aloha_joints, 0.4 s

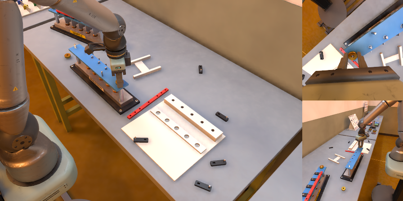R joints 3 10 12 126 -3 45 -137, 417 53 134, 0 0 -100, 53 85 0, 28. Torso joints 530. Camera 24 -569 782, 46 52 -72, 75 -66 -1
[0.058, 0.175, 0.215, 2.195, -0.050, 0.778, -2.394, 0.26, 0.530]

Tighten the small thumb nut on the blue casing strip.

[-0.039, 0.171, 0.114, 2.197, -0.026, 0.774, -1.543, 0.00, 0.530]
